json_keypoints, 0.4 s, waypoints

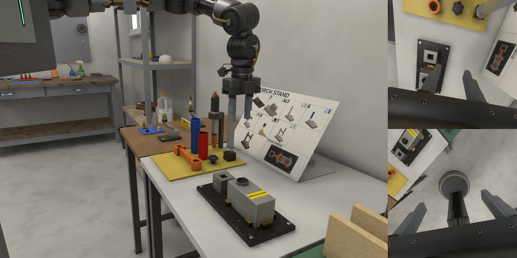R 383 -53 497, 0 0 -100, 0 -100 0, 110. L 610 338 222, 1 0 -100, 87 50 0, 44. Camera 533 -469 432, -8 95 -30, 100 9 0
{"right": {"points": [383.2, -53.2, 616.7, 383.1, 11.9, 496.7, 383.1, -118.1, 496.6]}, "left": {"points": [609.0, 338.3, 341.7, 637.3, 353.9, 221.8, 582.0, 321.9, 221.6]}}

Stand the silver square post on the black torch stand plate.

{"right": {"points": [383.2, -53.1, 616.7, 383.2, 12.0, 496.8, 383.0, -118.0, 496.7]}, "left": {"points": [594.0, 492.6, 386.8, 621.9, 508.5, 266.9, 566.6, 476.5, 266.8]}}
